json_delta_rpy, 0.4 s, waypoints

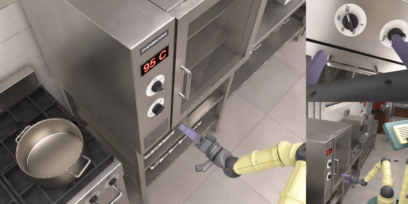R 539 -300 321, 100 0 0, 0 50 87, 110. Camera 166 237 1447, 41 -39 -82, -71 -70 -2

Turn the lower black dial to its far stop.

{"arm": {"position": {"x": -4.7, "y": -2.3, "z": 0.5}, "rotation": {"roll": 0.0, "pitch": 0.0, "yaw": -0.1}}}
